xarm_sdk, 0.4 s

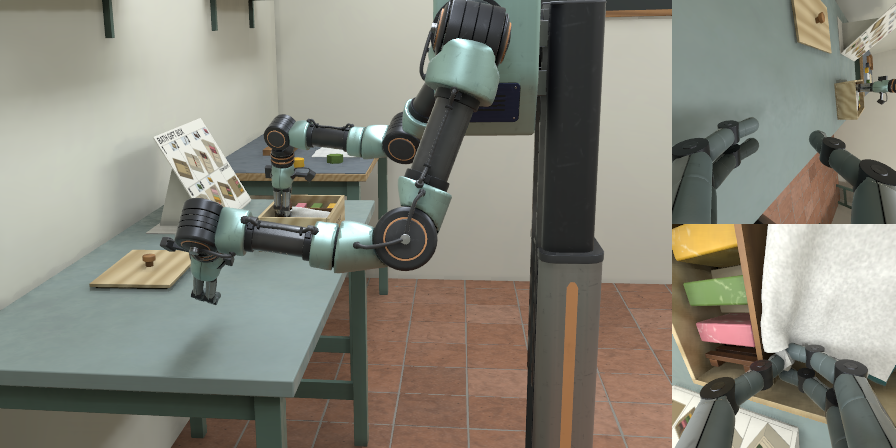R 527 -553 72, 6 -37 -93, 4 93 -36, 0, tips 0 -7 143, 12 10 146, -12 1 143. L 522 141 111, 15 -79 -60, -21 -61 76, 50, tips 0 34 146, 12 -33 147, -12 -33 147. Base. Camera 110 1551 563, 13 -96 -24, -99 -13 -2
right.set_servo_cartesian([527.1, -552.8, 71.8, -158.6, 3.9, 179.4])
right.set_gripper_position(0)
right.move_thumb(0.0, -6.8, 143.5)
right.move_index(11.5, 9.9, 145.8)
right.move_middle(-11.5, 1.4, 143.4)
left.set_servo_cartesian([521.5, 141.0, 111.3, 128.1, -14.9, -0.9])
left.set_gripper_position(337)
left.move_thumb(0.0, 34.1, 145.6)
left.move_index(11.5, -32.9, 146.8)
left.move_middle(-11.5, -33.1, 146.8)
base.move(0.0, 0.0, 0.0)

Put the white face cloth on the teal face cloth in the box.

right.set_servo_cartesian([527.6, -554.2, 72.6, -158.1, 3.6, 179.3])
right.move_thumb(0.0, 0.8, 140.0)
right.move_index(11.5, 0.0, 141.9)
right.move_middle(-11.5, 0.7, 143.2)
left.set_servo_cartesian([521.4, 140.7, 111.4, 128.1, -14.9, -0.9])
left.set_gripper_position(336)
left.move_thumb(0.0, 34.9, 145.6)
left.move_index(11.5, -32.5, 146.7)
left.move_middle(-11.5, -32.7, 146.7)
base.move(-0.1, 0.2, 0.0)
